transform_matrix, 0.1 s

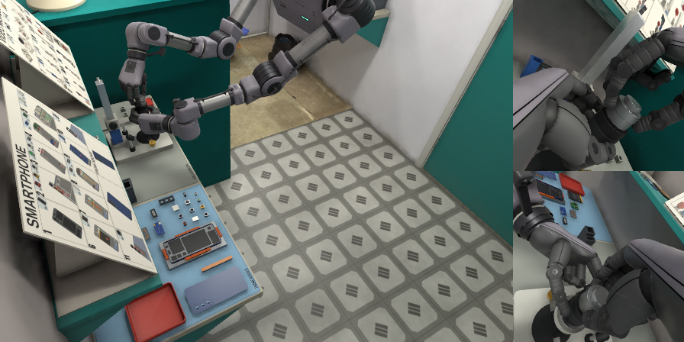R 645 -152 1052, 2 1 -100, 74 67 2, 29, tips 15 25 124, 22 69 125, 5 69 126, -11 40 63, -27 37 57. L 648 -146 1008, -13 -97 -23, -99 13 -3, 37, tips 15 -21 124, 23 -73 125, 5 -73 125, -12 -43 56, -28 -40 51. Base. Camera 977 945 1857, -43 -53 -73, -81 59 5
right matrix: -0.675 0.738 0.019 0.645 0.738 0.675 0.007 -0.152 -0.008 0.019 -1.000 1.052; gripper: 0.029; thumb: 0.015 0.025 0.124; index: 0.022 0.069 0.125; middle: 0.005 0.069 0.126; ring: -0.011 0.040 0.063; little: -0.027 0.037 0.057
left matrix: -0.055 -0.991 -0.126 0.648 -0.220 0.135 -0.966 -0.146 0.974 -0.025 -0.226 1.008; gripper: 0.037; thumb: 0.015 -0.021 0.124; index: 0.023 -0.073 0.125; middle: 0.005 -0.073 0.125; ring: -0.012 -0.043 0.056; little: -0.028 -0.040 0.051
base: 0.000 0.000 0.000

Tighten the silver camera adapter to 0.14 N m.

right matrix: -0.327 0.945 0.019 0.644 0.945 0.327 0.003 -0.151 -0.003 0.019 -1.000 1.052; gripper: 0.014; thumb: 0.016 0.032 0.123; index: 0.022 0.064 0.125; middle: 0.005 0.065 0.124; ring: -0.011 0.040 0.062; little: -0.027 0.037 0.056
left matrix: -0.053 -0.991 -0.125 0.648 -0.222 0.134 -0.966 -0.146 0.974 -0.024 -0.227 1.007; gripper: 0.023; thumb: 0.017 -0.051 0.115; index: 0.023 -0.061 0.123; middle: 0.005 -0.057 0.120
